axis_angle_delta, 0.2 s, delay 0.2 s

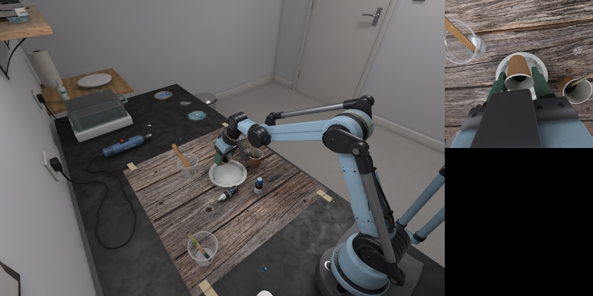R 526 11 76, 33 3 -94, 9 -100 0, 54. Camera 6 388 657, 63 -45 -64, -60 -80 -2

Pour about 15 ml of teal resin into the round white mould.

position: 0.7 0.1 -0.6; rotation: -0.07 -1.00 0.00 2.5; gripper: 5.2
